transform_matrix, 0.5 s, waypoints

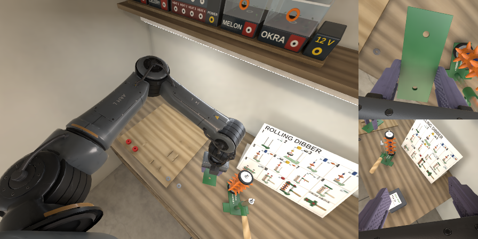R 542 -398 553, 30 66 -69, 94 -10 32, 94. L 435 179 185, 0 0 -100, 70 -72 0, 56. Base. Camera 199 63 839, 32 52 -79, 85 -53 0
right matrix: -0.142 0.943 0.301 0.542 0.744 -0.099 0.661 -0.398 0.653 0.317 -0.688 0.553; gripper: 0.094
left matrix: 0.718 0.696 -0.001 0.435 0.696 -0.718 -0.001 0.179 -0.001 0.000 -1.000 0.185; gripper: 0.056
base: 0.000 0.000 0.000

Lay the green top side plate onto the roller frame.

right matrix: -0.142 0.943 0.301 0.542 0.744 -0.099 0.661 -0.398 0.653 0.318 -0.687 0.553
left matrix: 0.601 0.799 -0.005 0.484 0.799 -0.601 0.001 0.080 -0.002 -0.004 -1.000 0.250; gripper: 0.042
